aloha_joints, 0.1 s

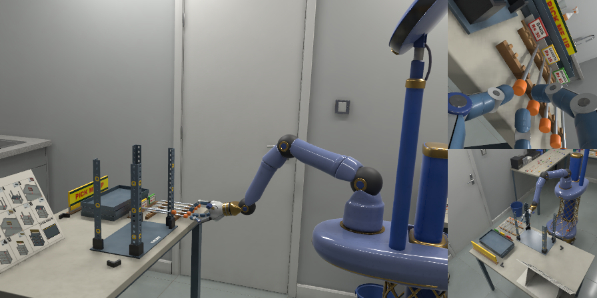R joints 21 70 8 87 -22 -49 61, 778 -118 35, 96 3 -27, 16 -86 48, 23, tips 0 -19 146, 17 10 146, -17 10 147. Torso joints 590. Base. Camera 7 1725 738, 32 -93 -20, -94 -33 3
[0.361, 1.219, 0.145, 1.513, -0.381, -0.863, 1.070, 0.16, 0.000, -0.019, 0.146, 0.017, 0.010, 0.146, -0.017, 0.010, 0.147, 0.590, 0.000, 0.000, 0.000]

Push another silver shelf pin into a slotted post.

[0.360, 1.223, 0.145, 1.506, -0.381, -0.859, 1.071, 0.16, 0.000, -0.019, 0.146, 0.016, 0.010, 0.147, -0.016, 0.010, 0.147, 0.590, 0.000, 0.000, 0.000]
